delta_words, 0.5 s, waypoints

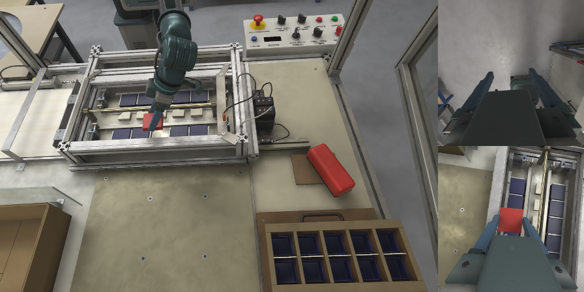R -218 570 440, -48 88 -3, -7 0 100, 52. L 514 598 1438, 0 100 0, 2 0 -100, 80. Camera 704, -5 86 51, 100 5 0

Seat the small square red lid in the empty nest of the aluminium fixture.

R down 1 away 10 cw 2 close 7 L right 0 tipaway 0
